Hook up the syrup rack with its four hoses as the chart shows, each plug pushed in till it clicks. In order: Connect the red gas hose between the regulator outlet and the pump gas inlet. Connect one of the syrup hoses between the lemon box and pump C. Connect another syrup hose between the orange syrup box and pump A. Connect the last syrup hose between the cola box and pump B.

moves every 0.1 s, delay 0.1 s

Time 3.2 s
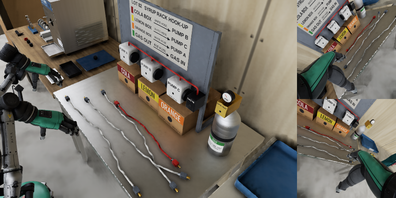C542 R423666388500600500595500530096t515488623i521606624m504606625r487607622l472604602e411667312 L386673465500600501405500470096t515512623i521394624m504394625r487393622l472396602e327680511

hold
Lm500502500
Li498500500m500519499r500511501l500502501
Li496500500m500544485r500542494l502524507
Li495500500m501554462r502563467l506554496
Lm502539457r503549448l507560468
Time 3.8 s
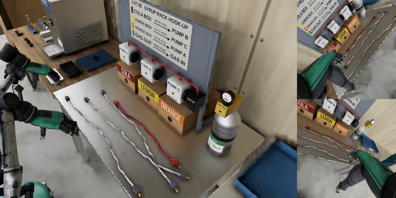C542 R423666388500600500595500530096t515488623i521606624m504606625r487607622l472604602e411667312 L386673465500600500405500470080t515512623i517394624m505440608r488439612l474425609e327680511

Li498500500m502516470l505537455
Lm501504488l501510466
Lm500501494
Lm500500496r500500498l500498495
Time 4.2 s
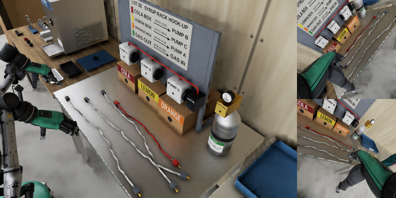C542 R423666388500600500595500530096t515488623i521606624m504606625r487607622l472604602e411667312 L386673465500600501405500470072t515512623i515395624m506456577r490460570l478462563e327680511

Rm500498500 Lr500499496l501499497
Ri498500500m500481499r500489501l500498501
Ri496500500m500456485r500458494l502476507 Lr500500498l500500499
Ri495500500m502446462r502437467l506446496 Lr500500499
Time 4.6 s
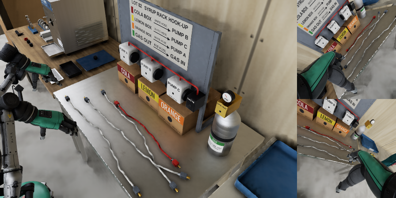C542 R423666388500600500595500530091t515488623i519605624m504582622r487588622l472597606e411667312 L386673465500600500405500470072t515512623i515394624m506456575r490460567l479461560e327680511

Rm502461457r503451448l507440468
Ri498500500m502484470r502479458l505463455
Rl501490466
Rm500499494
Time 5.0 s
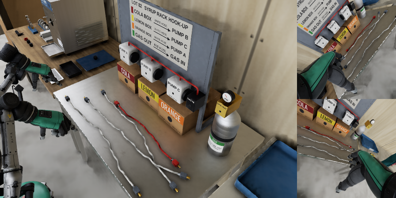C542 R423666388500600500595500530072t515488623i515605624m506544579r490540571l479538566e411667312 L386673465500600500405500470072t515512623i515394624m506456575r490460566l479461560e327680511

Rm500500496r500500498l500502495
Rr500500498l500501497 B501499501
Rr500500498l501500498 B504498502
Rr500500498 B508496505
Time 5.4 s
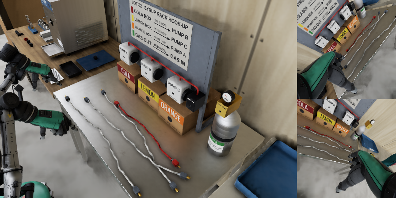C542 R423666388500600500595500530072t515488623i515606624m506544575r490539568l478539560e412667312 L386673465500600500405500470072t515512623i515394624m506456575r490460566l479461560e327680511

Rr500500498 L501500500 B512494507
B516492510
Rr500501499 B520491512
B523489514
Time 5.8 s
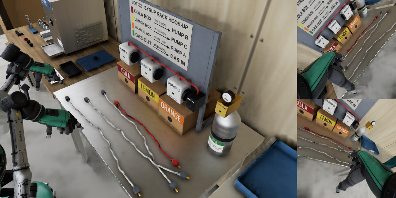C542 R430666390500600500594500533072t515488623i515606624m506544575r490540567l479539560e420667314 L391673466500600501406500467072t515512623i515394624m506456575r490460566l479461560e331680511

B526488516
B529486518
B532485520
B535484521
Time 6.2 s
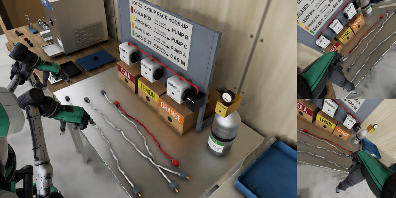C542 R443666396500600500593500538072t515488623i515606624m506544575r490540567l479539560e437667319 L399673469500600500407500462072t515512623i515394624m506456575r490460566l479461560e337680511

B537483522
B538482523
B539481524
B540481524
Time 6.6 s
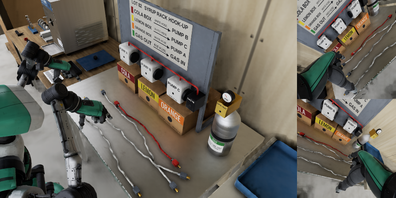C542 R459666403500600500590500544072t515488623i515606624m506544575r490540567l479539560e458667326 L410673474500600500410500456072t515512623i515394624m506456575r490460566l479461560e346680511

B540481524
B540482524
R499499500 B539482524
B538482523
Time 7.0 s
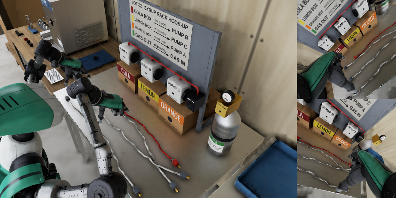C542 R475666412500600500586500550072t515488623i515606624m506544575r490540567l479539560e480667335 L422673479500600500413500450072t515512623i515394624m506456575r490460566l479461560e354680512

B536483522
B535484521
B532485520
B530486518
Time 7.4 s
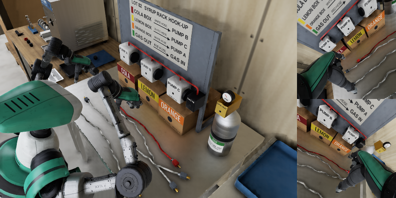C542 R489666421500600500583500556072t515488623i515606624m506544575r490540567l479539560e498667345 L431673485500600500417500445072t515512623i515394624m506456575r490460566l479461560e362680513

B527487516
B523489514
B519490512
B516492510
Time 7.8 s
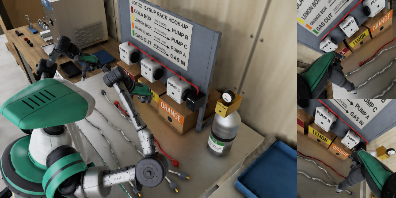C542 R498666428500600500581500559072t515488623i515606624m506544575r490540567l479539560e510667352 L438673489499600500419500441072t515512623i515394624m506456575r490460566l479461560e367680514

B513494508
B508496505
B504498502
hold
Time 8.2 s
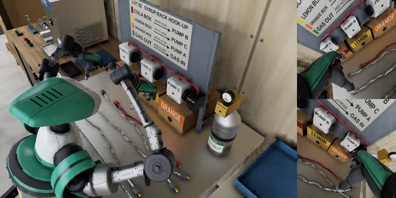C542 R502666430500600500580500560072t515488623i515606624m506544575r490540567l479539560e515667354 L440673490499600500420500440072t515512623i515394624m506456575r490460566l479461560e369680514

hold
hold
hold
hold
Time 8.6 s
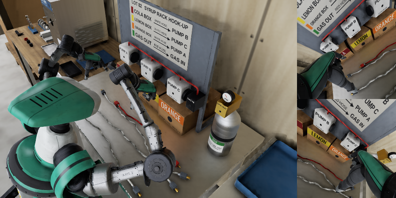C542 R501666430500600500580500560072t515488623i515606624m506544575r490540567l479539560e515667354 L440673490500600500420500440072t515512623i515394624m506456575r490460566l479461560e370680514

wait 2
R500500500 L500500500
R500501500
Re500498497 L500501500e495497499
Le492494497
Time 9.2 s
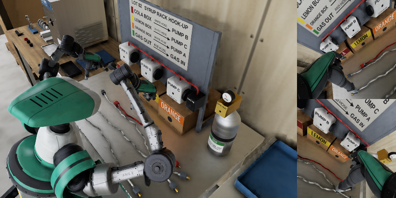C542 R501666430500600500580500560072t515488623i515606624m506544575r490540567l479539560e515667354 L440673490500600500420500440072t515512623i515394624m506456575r490460566l479461560e369680514

Re498494494 Le489493496
Re499495494 Le490494497
R501501500e498493493 Le489492496
Re497491491 Le487490495
